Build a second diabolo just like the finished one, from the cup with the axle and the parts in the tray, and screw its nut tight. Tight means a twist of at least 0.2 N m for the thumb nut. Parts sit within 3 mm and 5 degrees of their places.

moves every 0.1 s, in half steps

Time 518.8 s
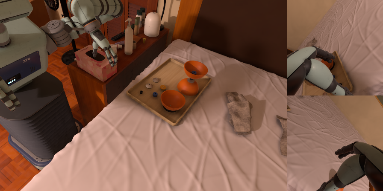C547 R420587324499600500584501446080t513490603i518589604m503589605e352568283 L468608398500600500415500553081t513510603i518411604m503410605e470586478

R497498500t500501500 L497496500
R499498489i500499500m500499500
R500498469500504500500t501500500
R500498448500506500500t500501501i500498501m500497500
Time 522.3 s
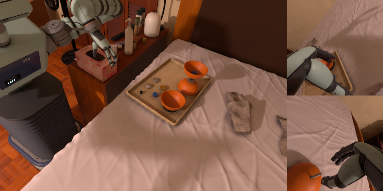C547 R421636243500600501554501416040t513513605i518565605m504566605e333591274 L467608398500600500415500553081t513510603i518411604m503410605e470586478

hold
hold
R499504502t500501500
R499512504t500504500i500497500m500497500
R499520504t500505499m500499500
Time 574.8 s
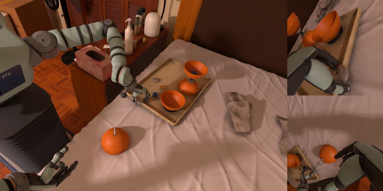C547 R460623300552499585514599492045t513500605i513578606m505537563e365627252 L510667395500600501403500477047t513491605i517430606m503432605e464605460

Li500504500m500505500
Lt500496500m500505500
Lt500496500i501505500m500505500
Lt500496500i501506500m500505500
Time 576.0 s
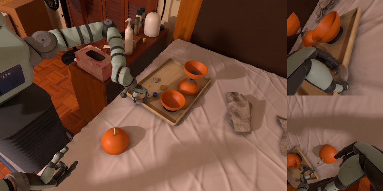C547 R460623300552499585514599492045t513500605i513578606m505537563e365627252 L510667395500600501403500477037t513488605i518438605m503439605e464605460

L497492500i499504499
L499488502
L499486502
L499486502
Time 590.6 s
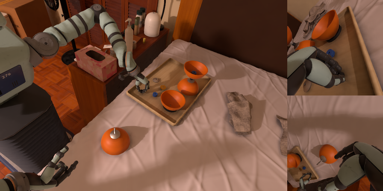C547 R460623300552499585514599492045t513500605i513578606m505537563e365628252 L512667414500600501402499520009t513473605i518451605m503451605e449594475

L497482500
L497488500t500493498
hold
hold
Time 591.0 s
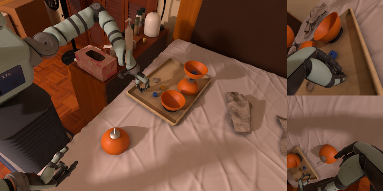C547 R460622300552499585514599492045t513500605i513578606m505537563e365628252 L512665414500600501402499520009t513473605i518451605m503451605e449593475

L497486495
L495472490i500505498
L490460487500502500500
L486452483t501493498m501503499
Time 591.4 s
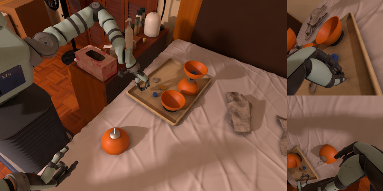C547 R460623300552499585514599492045t513500605i513578606m505537563e365628252 L511660412500600501402499521009t512472604i518451605m503450605e448592475

L484450476500502500500
L483454467500504500500t501492498
L483462462500504500500
L481470458500506500500
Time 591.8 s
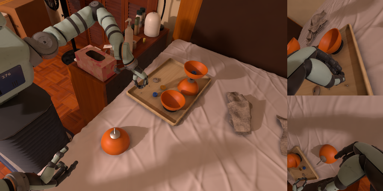C547 R460622300552499585514599492045t513500605i513578606m505537562e365628252 L508651406500600501403500523009t513472605i518451605m504450605e449591474

L480474452500506500500
L480474446500506500500
L478474442498506499500e534518469
L478474439498506499500
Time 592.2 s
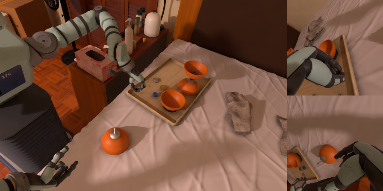C547 R460623300552500585514599492045t513500605i513578606m505537563e365627252 L504646395500600501404499527009t513472605i518451605m504450605e454594470

L479478438500508500500
L478480437500508500500
L476480435500506500500
L476480435500506500500
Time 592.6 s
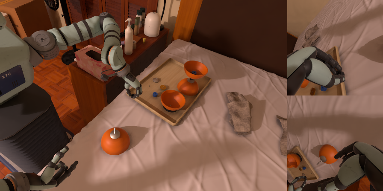C547 R460623300552500585514599492045t513500605i513578606m505537563e365627252 L499641379500600501405500533009t513472605i518451605m504450605e463599460

L475482434498506499500
L475486434498506499500
L476488432500506500500
L476490435500506500500
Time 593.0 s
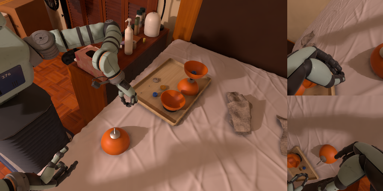C547 R460623300552499585514599492045t513500605i513578606m505537563e365627252 L495639366500600501407500536009t513472605i518452605m504450605e470601447

L475490437500508500500
L474492438497508500500
L474496441497506500500
L476498445500506500500
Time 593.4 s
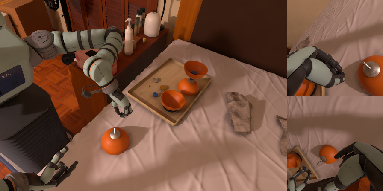C547 R459623300552499585514599492045t513500605i513578606m505537563e365627252 L489638350500600500409500542009t513472605i518452605m504450605e474603434

L476506454
L477512462498504499500
L482514472
L487514481
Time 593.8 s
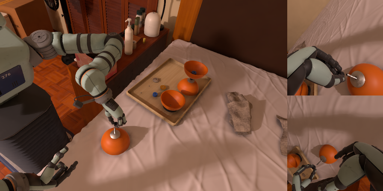C547 R459623299552499585514599492045t513500605i513578606m505537563e365627252 L485640342500600500410500544009t513472605i518452605m504450605e475605425

L494506492500502500500
Lt502492498m500504498
hold
L497498503
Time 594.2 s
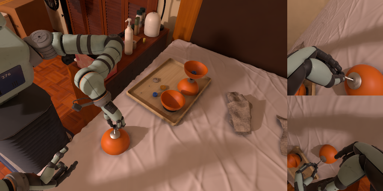C547 R459623300552499585514599492045t513500605i513578606m505537563e365627252 L484642340500600501411500545008t513472605i518452605m504450605e475605424

hold
hold
L497496500
L496498502
L496500502
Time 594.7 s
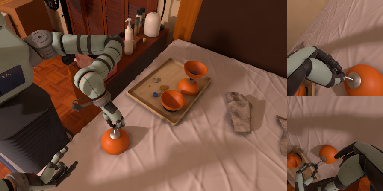C547 R459623300552499585514599492045t513500605i513578606m505537563e365627252 L484642340500600500411500545008t514472605i518452605m504451605e475605424

Lt500492497i499504499
L499498502
hold
hold
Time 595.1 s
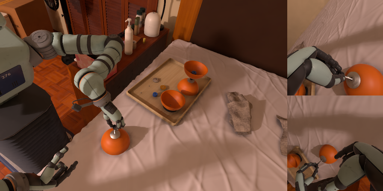C547 R459623300552499585514599492045t513500605i513578606m505537563e365627252 L484642340500600500411500545008t514472604i518451605m503451605e475606424

L499498502
L496500502
L496502502t499493498
L499502502
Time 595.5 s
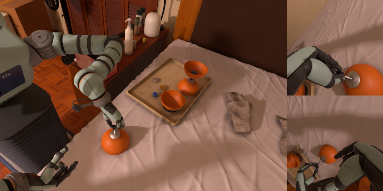C547 R459623300552499585514599492045t513500605i513578606m505537562e365627252 L484643340500600500411500545008t514472604i517451605m503451605e475606424

L499504502
L497506500
L497504500
L499504502
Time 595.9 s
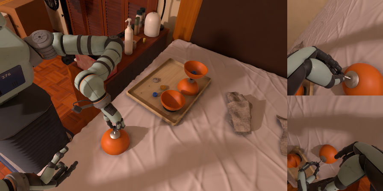C547 R460623300552499585514599492045t513500605i513578606m505537563e365627252 L484645340500600500411500545009t513472604i517451605m503450605e475607424

L499502502
L499502502
hold
hold
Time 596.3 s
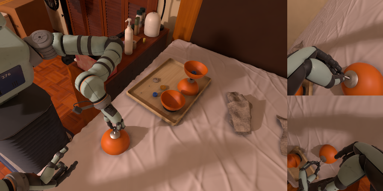C547 R459623300552499585514599492045t513500605i513578606m505537563e365627252 L484646340500600500411500545009t513472604i517451605m503450605e475608424

hold
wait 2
L497496503
hold
hold
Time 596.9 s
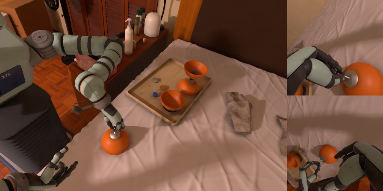C547 R459623300552499585514599492045t513500605i513578606m505537563e365627252 L484646340500600500411500545009t513472604i517451605m503450605e475608425

L499500502
L499504502
L497508500
L497510500
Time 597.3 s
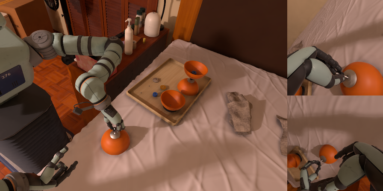C547 R459623300552499585514599492045t513500605i513578606m505537562e365627252 L484648340500600500411500545009t513472604i517451605m503450605e475608425

L499512502t498493498
L499514502
L497512503
L497510503
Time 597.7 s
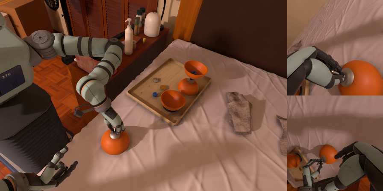C547 R459623300552499585514599492045t513500605i513578606m505537563e365627252 L484651340500600500411500545009t512472604i517451605m503450605e475610425

L499508502
L499504502
L499500502t501492498
hold
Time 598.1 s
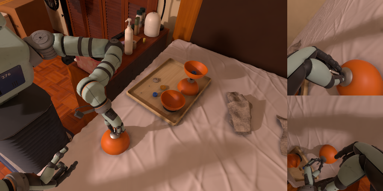C547 R459623300552499585514599492045t513500605i513578606m505537563e365627252 L484652340500600500411500545009t512472604i517451605m503450605e475611425

hold
Lt501494499i500503499m500503499
Lt500498500i500501500m500501500
Lt500501500i500499500m500499500
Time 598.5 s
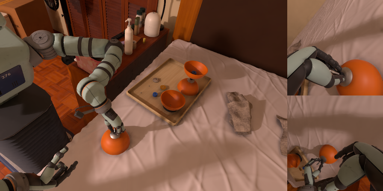C547 R459623300552499585514599492045t513500605i513578606m505537563e365627252 L484652340500600500411500545010t512473605i518451606m503450606e475611425

Lt500501500i500498500m500499500
Lt500502500i500498500m500498500
Lt500502500i500497500m500497500
Lt500506500i500493500m500493500
Lt500509500i500490500m500491500
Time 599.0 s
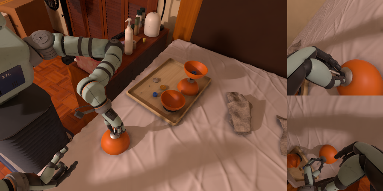C547 R459623300552499585514599492045t513500605i513578606m505537563e365627252 L484652340500600500411500545016t512476605i518447605m503446605e475611425

Lt500507500
Lt501504500
hold
hold
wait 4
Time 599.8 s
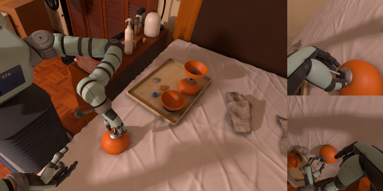C547 R459623300552499585514599492045t513500605i513578606m505537563e365627252 L484652340500600500411500545031t513482605i518439606m503439606e475611425

L497480500t500501500i500499500m500499500
L499462502
L499450504500498500500t500502500m500498500
L501446511500496500500i500499500
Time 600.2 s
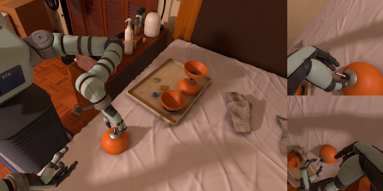C547 R459623300552499585514599492045t513500605i513578606m505537563e365627252 L484647340500600500411500545032t513483605i518438606m503438606e475608425

L515454539500494500500t500503500i500498500m500498500
L528466566500490500500t500502500
L533482578500490500500t500502500i500498500m500498500
L535494577500494500500i500498500
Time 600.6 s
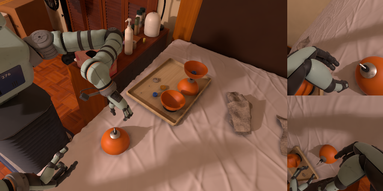C547 R459622300552499585514599492045t513500605i513578606m505537563e365627252 L489639352500600500408500539037t513485605i518436606m503436606e473603436

L538502579502494501500t500502500m500498500
L539504580502494501500i500498500
L539504580500494500500t500502500
L539504580500494500500t500502500i500498500m500498500
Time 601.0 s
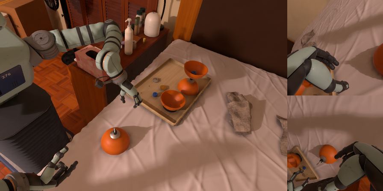C547 R460623300552499585514599492045t513500605i513578606m505537563e365627252 L498640370500600500406500535040t512487605i518434606m503434606e467601453

L538508582501494498500
L536510581501494498500t500502500i500498500
L536508581500494500500
L539504580500494500500m500499500
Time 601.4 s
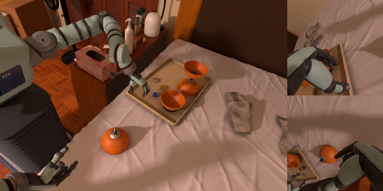C547 R460623300552499585514599492045t513500605i513578606m505537563e365627252 L507643388500600500405500531044t512489605i518432606m503433606e458597466

L539506580
L541510582500496500500t500501500i500499500m500498500
L541512582500494500500
L538512579501492498500t500502500i500498500
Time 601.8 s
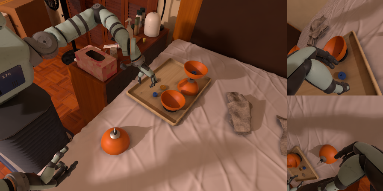C547 R460622300552499585514599492045t513500605i513578606m505537563e365627252 L516646406499600500404500528046t512490605i518432606m503431606e451592473

L536514575501494498500
L534516574500494500500t500502500i500498500m500499500
L534516574500494500500
L531516571501494498500t500502500m500498500
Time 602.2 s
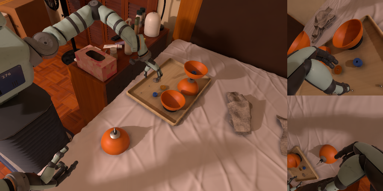C547 R460623300552499585514599492045t513500605i513578606m505537563e365627252 L525650423499600500403499523049t512491605i518430606m503430606e447590476

L530522567501494498500i500499500
L528526563500494497500i500499500
L524536555501494496500
L519540545501496496500i500499500
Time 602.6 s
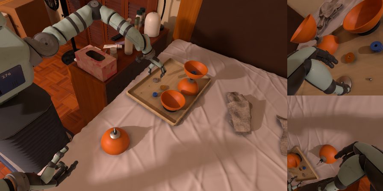C547 R460622300552500585514599492045t513500605i513578606m505537563e365627252 L532657437501600500402501519051t512493605i518429606m503429606e447591476

L514536533500496494500
L509526523
L504512511
hold
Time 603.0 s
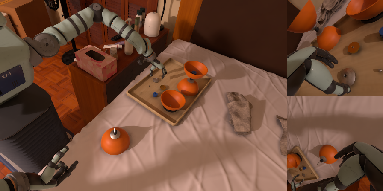C547 R460622300552500585514599492045t513500605i513578606m505537563e365627252 L535663442503600500402503517052t512493605i518428606m503429606e448593476

hold
L496494499
hold
L497498500
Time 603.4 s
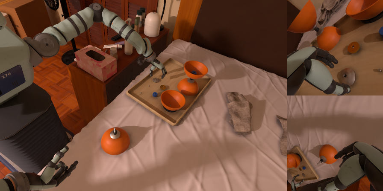C547 R460622300552500585514599492045t513500605i513578606m505537563e365627252 L534663442503600500402503517052t512493605i518428606m503429606e448593476

L498502499
L498506499i500501500
L496510499
L496514499
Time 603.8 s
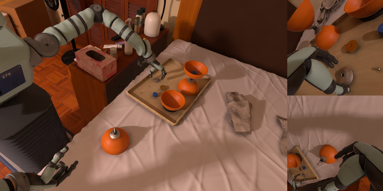C547 R460623300552500585514599492045t513500605i513578606m505537563e365627252 L534666442503600500402503517051t512493605i518429606m503429606e448594476

L497514500
L497510500
L497506500
L498504499
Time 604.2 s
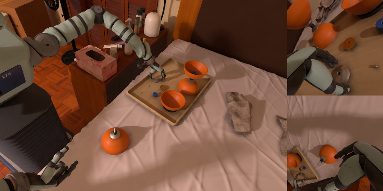C547 R460622300552500585514599492045t513500605i513578606m505537563e365627252 L534669442503600500402503517051t512493605i518429606m503429606e449595476

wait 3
Lt501499500
L496496499
hold
hold
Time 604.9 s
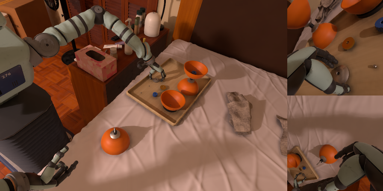C547 R460623300552500585514599492045t513500605i513578606m505537563e365627252 L534669442503600500402503517051t512492605i518429606m503429606e449596476

Lt501498500i500502500m500503500
Lt500496500i500504500m500505500
Li500505500m500505500
L498496499t500496500i500504500m500506500
Lt500496500i500505500m500506500
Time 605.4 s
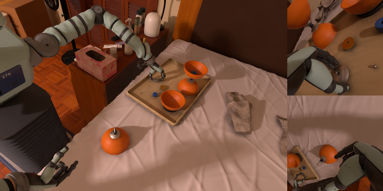C547 R460622300552499585514599492045t513500605i513578606m505537563e365627252 L534669442503600500402503517043t513489605i518434606m503434606e449596476

Lt500496500i500505500m500506500
Lt500496500i500506500m500506500
Lt500496500i500506500m500506500
Lt500500499i500506500m500501500
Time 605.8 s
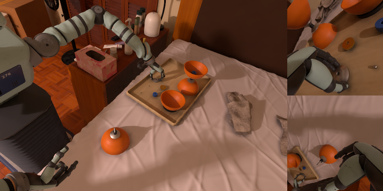C547 R460622300552499585514599492045t513500605i513578606m505537563e365627252 L534669442503600500402503517034t513486605i518439606m503440606e449596476

Lt500497499i500502499m501502499
Lt500493499i500502499
hold
Li500503500m500502500
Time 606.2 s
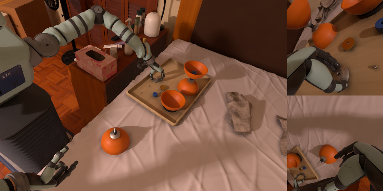C547 R459622300552499585514599492045t513500605i513578606m505537563e365627252 L534669442503600500402503517030t513484604i518442605m504441606e449596476

Lt500496500i500502500
Lt500499500i500501500m500501500
Lt500502500i500499500m500500499
Lt500502500i500498500m500498500
Lt500503500i500497500m500497500
Lt500503500i500496500m500497500
Lt500507500i500492500m500493500
Lt500509500i500491500m500491500
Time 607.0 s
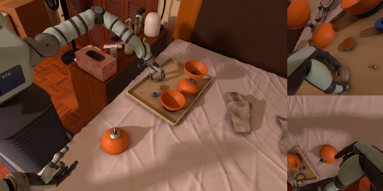C547 R460623300552499585514599492045t513500605i513578606m505537563e365628252 L534669442503600500402503517039t513488604i518437605m504437605e449596476

hold
hold
Lt500501500
Lt500497500
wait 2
L496498499
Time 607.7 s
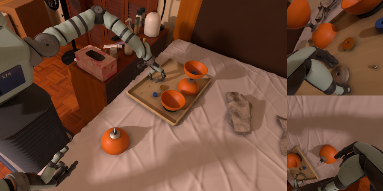C547 R460622300552500585514599492045t513500605i513578606m505537563e365627252 L534669442503600500402503517050t513493604i518430605m504430605e449596476

L496502499
L498504499
L498506499
hold
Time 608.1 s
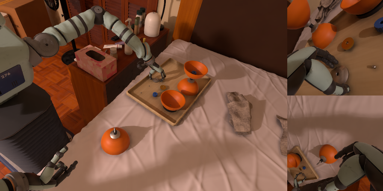C547 R459622300552499585514599492045t513500605i513578606m505537563e365627252 L534669442503600500402503517050t512492604i518430605m504430605e449596475

hold
L499506502
Lt502500501
Lt501497501i500503500m500503500
Lt501495500i500505500m500505500
Lm500505500
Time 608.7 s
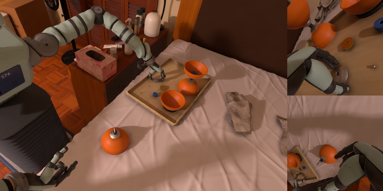C547 R459622300552499585514599492045t513500605i513578606m505537563e365628252 L534669442502600500402502517047t512491605i518432605m504432605e450596475

Li500505500m500505500
Lt501495500i500505500m500505500
Li500505500m500505500
Li500505500m500505500
Lt501494500i499500500m500501500
